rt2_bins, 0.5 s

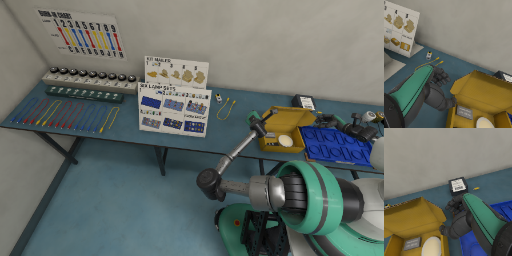R 539 -154 974, 24 72 -65, 92 -38 -7, 44, tips 15 17 124, 21 76 125, 4 77 125, -12 77 122, -27 79 110. L 515 169 978, 39 -65 -66, -83 -56 7, 44, tips 15 -17 124, 21 -76 125, 4 -76 126, -12 -77 121, -28 -79 109. Base. Camera -142 527 1746, 58 2 -82, 10 -99 5

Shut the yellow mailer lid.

0 146 119 131 136 127 173 137 128 128 128 128 128 128 128 128 128 128 128 128 128 128 128 144 140 131 120 125 82 136 128 128 128 128 128 128 128 128 128 128 128 128 128 128 128 128 128 128
